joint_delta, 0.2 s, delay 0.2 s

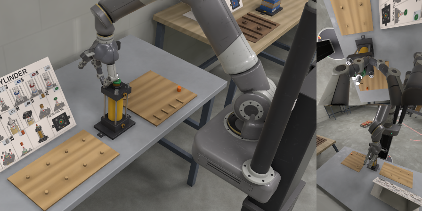R joints -18 33 -15 97 -6 60 -6, 622 63 222, 0 0 -100, 98 -20 0, 0, tips 0 -13 173, 30 120 160, 0 9 176, -30 120 161. Torso joints 830. Base. Camera -253 967 1101, 44 -65 -62, -78 -62 10

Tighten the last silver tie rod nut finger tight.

R477506468501526501625500t500516493i500487509m500474486r500487509
